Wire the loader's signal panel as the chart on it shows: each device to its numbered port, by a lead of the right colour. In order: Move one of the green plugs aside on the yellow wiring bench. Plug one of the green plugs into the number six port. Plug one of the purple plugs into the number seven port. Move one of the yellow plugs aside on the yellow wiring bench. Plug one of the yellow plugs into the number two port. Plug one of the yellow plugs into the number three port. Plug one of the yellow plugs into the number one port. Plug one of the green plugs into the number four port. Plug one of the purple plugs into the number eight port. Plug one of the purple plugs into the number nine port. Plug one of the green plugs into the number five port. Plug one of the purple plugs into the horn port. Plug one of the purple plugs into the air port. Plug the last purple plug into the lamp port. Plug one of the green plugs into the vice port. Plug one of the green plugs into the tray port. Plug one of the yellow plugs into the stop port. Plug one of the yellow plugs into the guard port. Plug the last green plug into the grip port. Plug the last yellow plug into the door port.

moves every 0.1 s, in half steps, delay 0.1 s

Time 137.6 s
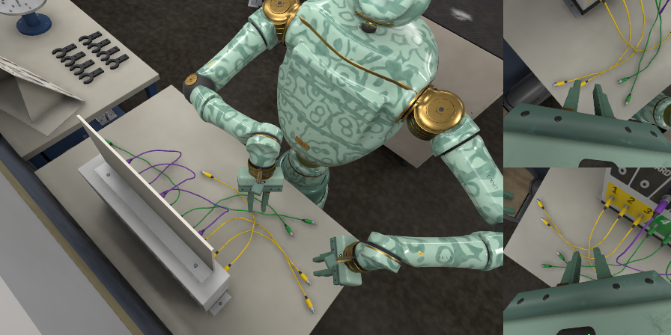C560 R520700330504591459401499489024e475670407 L558710295458591502505500600024e653651300

R576500516500442500500
R576504516500442500500
R574512516500442498500
R574528516502442498500
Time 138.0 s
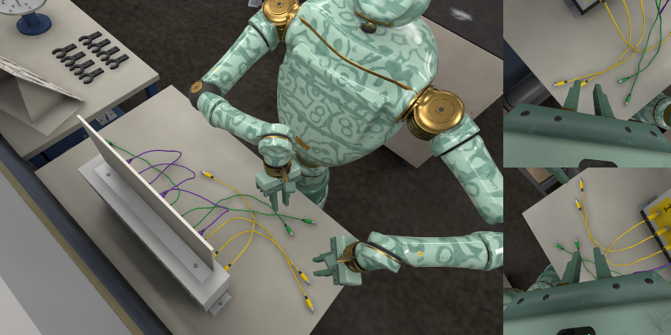C560 R536701333521591464415499447024e479673405 L558710295458591502505500600024e653651300

R574544516500442500500e542538488
R576558516500440500500e548546492
R574564518500442500500e550544492
R568568516500446500500
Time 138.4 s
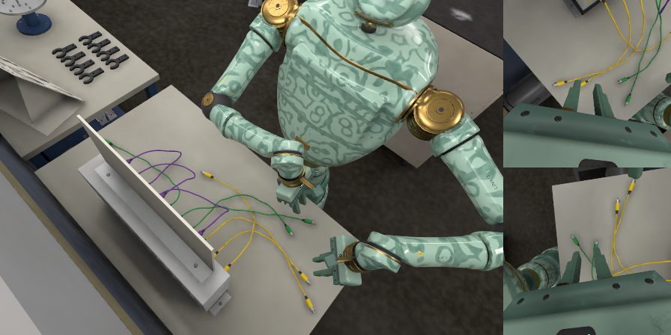C560 R553712337535591478446500416024e487680402 L558710295458591502505500600024e653651300

R560568514500454500500
R542568510498468498500
R522566506498482498500
R506562502
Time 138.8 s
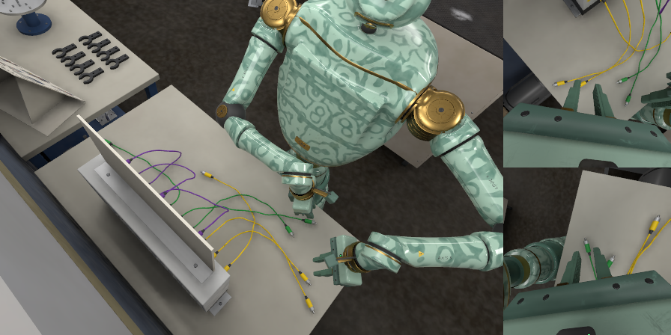C560 R564727339541591489474500403024e498688401 L558710294458591502505500600024e653651300

R500556502
R498540502
R498526500
R500510500
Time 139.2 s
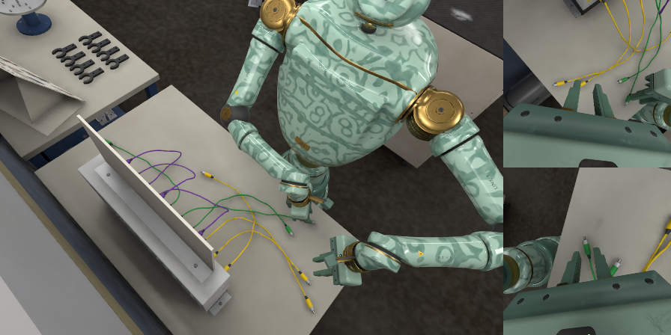C560 R564738339541591489475500403024e501693404 L558710295458591502505500600024e653651300

hold
hold
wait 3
L498498502
hold
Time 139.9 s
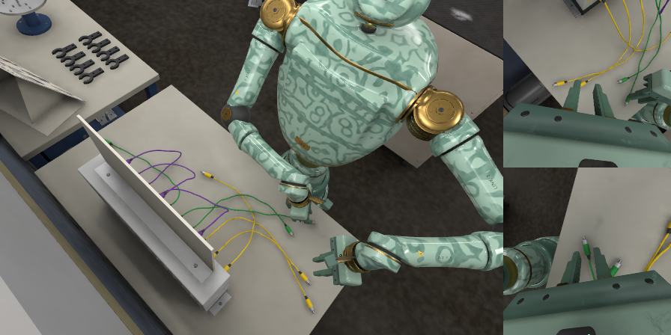C560 R564739339541591489475500403024e502694405 L558710295458591502505500600024e653651300

hold
hold
R502506500
R504512500500498500500
R510520500500496500500
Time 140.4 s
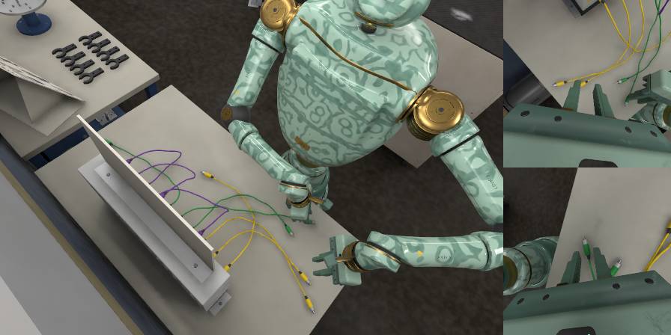C560 R564739339541591489475500403024e502694405 L558710295458591502505500600024e653651300

R512526500500496500500
R510532500
R506532500500498502500
R504522500
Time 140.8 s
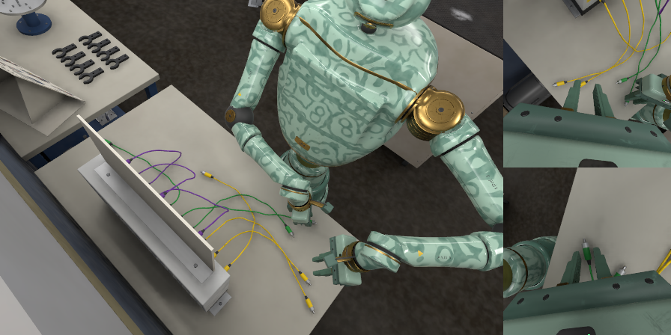C560 R566745339541591490477500403024e505696405 L558710295458591502505500600024e653651300

R502512500500500500476
hold
hold
R500502500
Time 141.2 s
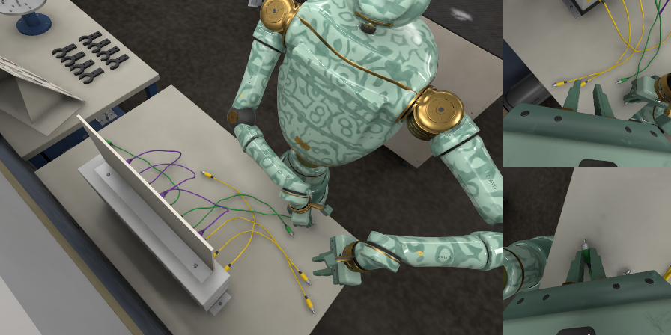C560 R567748339541591491478500403013e506696405 L558710295458591502505500600024e653651300

hold
R500492500
R500476500
R498450500500502500500e490490494
R494432498500506500500
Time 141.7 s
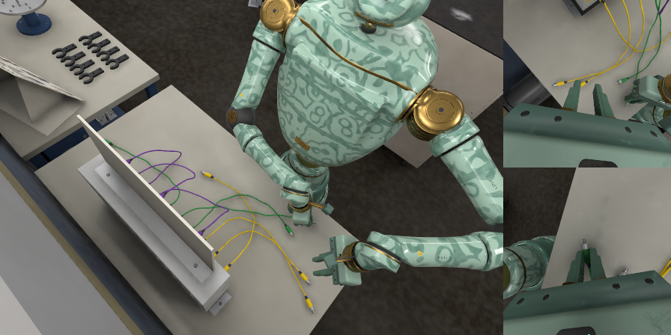C560 R567744339541591491477500403013e506696405 L558710295458591502505500600024e653651300

R484422492502520500500
R470418484504534498500
R458420478506544498500
R452420472506554496500
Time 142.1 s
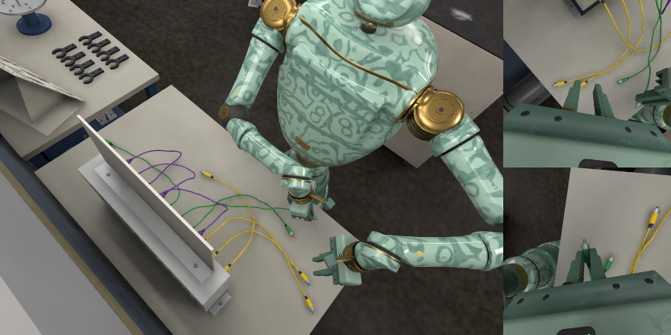C560 R562727336539591484460502409013e500691403 L558710295458591502505500600024e653651300

R448418470504558496500
R450420472504558496500
R448430472504558496500
R448444472504558496500
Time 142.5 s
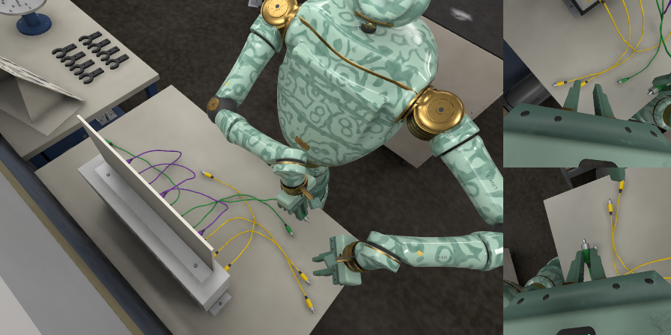C560 R551710330532590472425506435013e492682400 L558710295458591502505500600024e653651300

R450468472504558496500e486482496
R450486472502558494500
R450496472500558494500
R448498472500558494500
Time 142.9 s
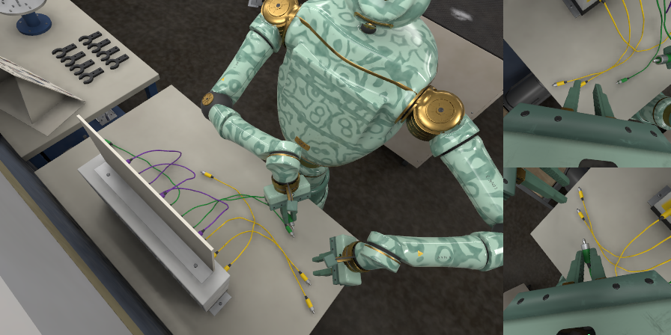C560 R540704324521590462404511473013e488677399 L558710295458591502505500600024e653651300

R450498472500558496500
R450498472500558496500
R448500470498558494500
R446502468498558494500
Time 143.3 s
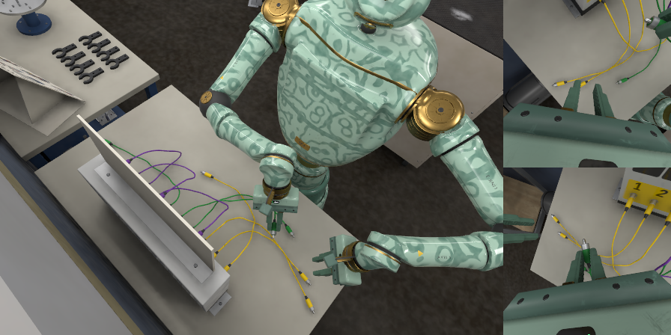C560 R528704317507590457403515517013e486675399 L558710295458591502505500600024e653651300

R436504460498558496500
R428506450496558496500
R428510444496548498500
R432512444496538498500
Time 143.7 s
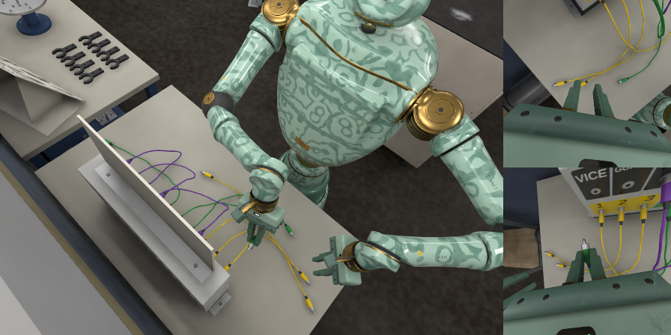C560 R514705307491589456419520556013e489673396 L558710295458591502505500600024e653651300

R448510456498522498500
R466508472498508500500
R484504486
hold
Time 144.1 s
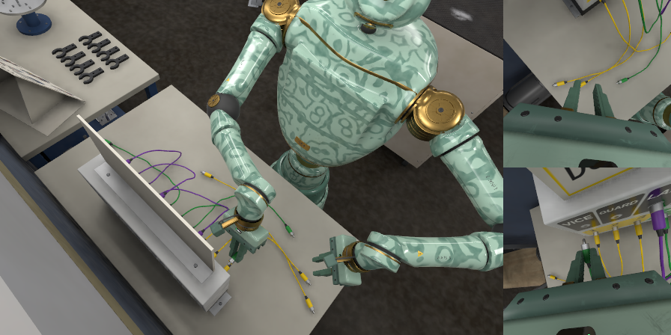C560 R504707299486589457429521567013e493670391 L558710295458591502505500600024e653651300

hold
R500500500
hold
hold
R494498500
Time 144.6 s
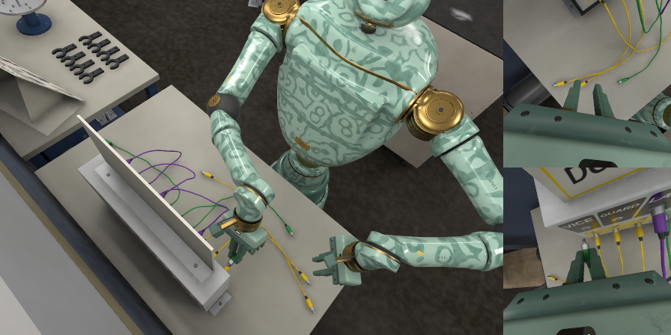C560 R503708298486589456428521566013e493670391 L558710295458591502505500600024e653651300

R488498500500502500500
R484500498
R482500494
R486498492
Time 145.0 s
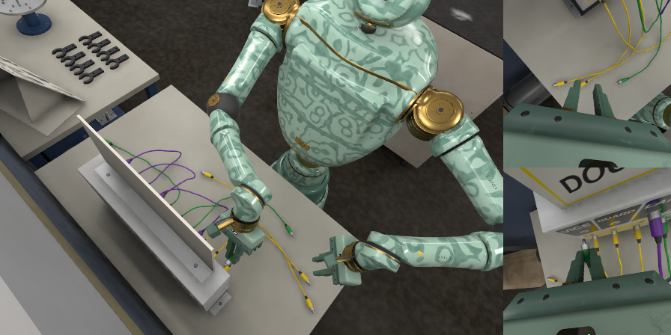C560 R501708298485589456429521567013e492670391 L558710295458591502505500600024e653651300

R490498490
R486500486
R482498482
R482500482
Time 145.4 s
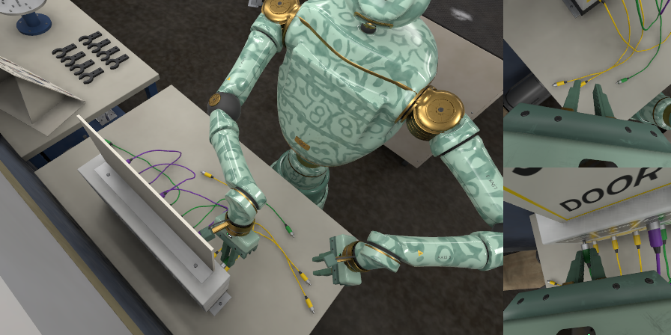C560 R498708296486589457429521567013e493668390 L558710295458591502505500600024e653651300

R482500482
hold
hold
R494500496
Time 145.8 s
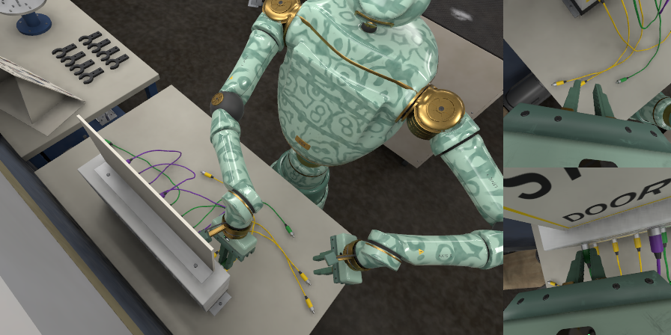C560 R497707294486590458429521567013e495666388 L558709295458591502505500600024e653651300

R500500502
R502498504
hold
hold
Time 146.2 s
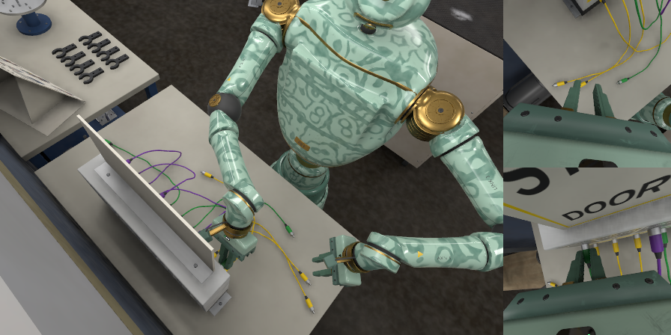C560 R497708294486589456429521567013e493668389 L558710294458591502505500600024e653651300

R502498502500500500512
hold
hold
R500500502
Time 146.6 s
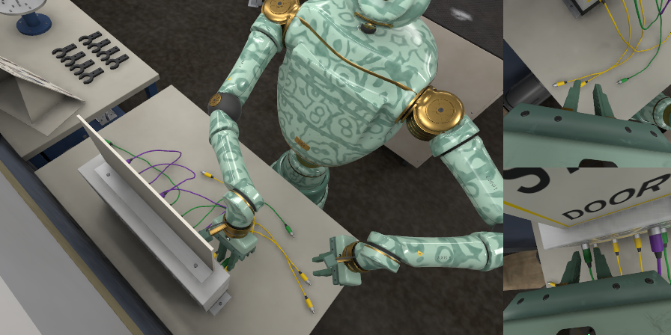C560 R498707295486589456429521567025e494668389 L558710295458591502505500600024e653651300

R500498502
R500490504
R502480510
R510468522
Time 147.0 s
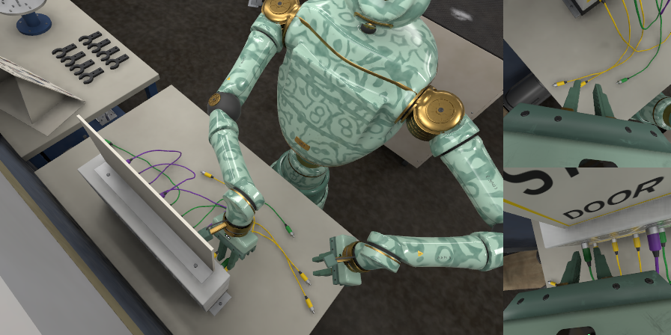C560 R498706295486589456429521567025e493668390 L558710295458591502505500600024e653651300

R520462534
R538472544502492502500
R554488554502482504500
R568498558504468504500
